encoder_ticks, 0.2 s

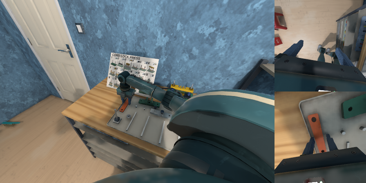R joints 46 39 -37 72 52 -97 79, 534 -350 848, 0 0 -100, -90 -44 0, 40. L joints 98 75 -79 129 94 -99 63, 365 301 1076, 17 3 -98, 17 -99 0, 110. Torso joints 416. Base. Head -42 38. Camera 93 -58 1357, 58 -53 -62, -67 -74 0
2571,2488,1623,2870,2640,942,2945,40,3158,2900,1153,3511,3120,923,2770,110,416,0,0,2048,1570,2482

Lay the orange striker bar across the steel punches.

2567,2487,1622,2869,2639,947,2945,40,3158,2900,1153,3511,3120,923,2770,110,416,0,0,2048,1571,2482
